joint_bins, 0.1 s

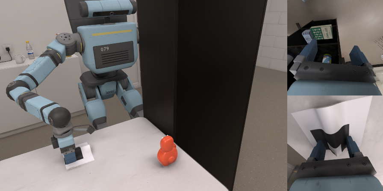R joints 55 50 -56 76 -113 90 -66, 671 -475 13, 0 0 -100, 100 -6 0, 61. L joints 121 80 -90 114 108 -116 23, 420 490 401, 0 0 -100, 27 96 0, 94. Torso joints 216. Camera 1385 -536 542, -79 47 -41, 53 85 -5

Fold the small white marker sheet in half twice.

128 128 128 128 128 128 128 162 128 128 128 128 128 128 128 255 128
